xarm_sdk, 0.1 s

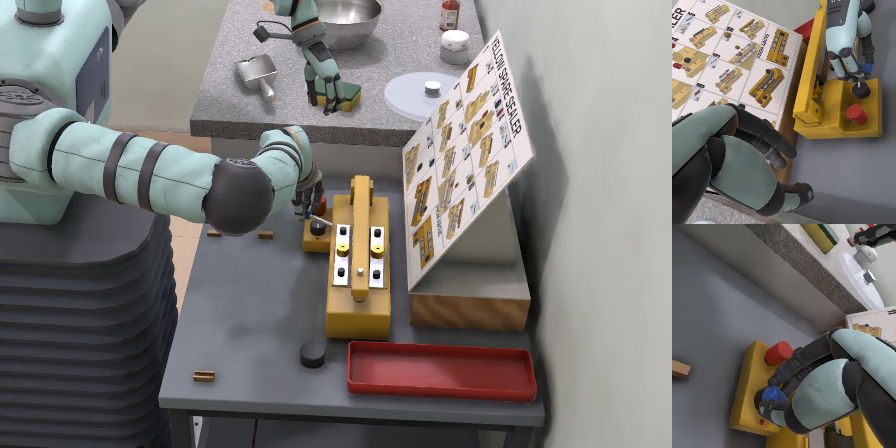R 427 45 882, 0 -1 -100, 40 92 0, 11, tips 13 27 104, 18 50 105, 4 51 105. L 444 235 988, 0 0 -100, -71 71 0, 25, tips 13 -20 104, 18 -58 105, 4 -58 105. Base. Camera 491 -1170 1769, -1 80 -60, 100 4 4
right.set_servo_cartesian([427.4, 45.0, 881.7, -179.7, 0.2, 156.6])
right.set_gripper_position(116)
right.move_thumb(13.1, 27.4, 104.0)
right.move_index(18.1, 50.5, 105.2)
right.move_middle(3.7, 51.4, 105.5)
left.set_servo_cartesian([444.1, 234.9, 987.6, 179.8, 0.1, -135.1])
left.set_gripper_position(262)
left.move_thumb(12.8, -20.4, 104.4)
left.move_index(17.9, -58.0, 105.2)
left.move_middle(3.8, -57.8, 104.8)
base.move(0.0, 0.0, 0.0)

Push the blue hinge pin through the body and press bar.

right.set_servo_cartesian([439.5, 82.2, 890.2, -180.4, 0.1, 169.1])
right.set_gripper_position(0)
right.move_thumb(14.0, 37.6, 100.9)
right.move_index(17.6, 43.7, 103.1)
right.move_middle(3.8, 47.5, 104.1)
left.set_servo_cartesian([444.0, 235.2, 987.6, 179.9, 0.0, -135.1])
left.set_gripper_position(258)
left.move_thumb(12.8, -20.3, 104.4)
left.move_index(17.9, -58.1, 105.2)
left.move_middle(3.8, -57.8, 104.7)
base.move(0.2, 0.1, 0.0)
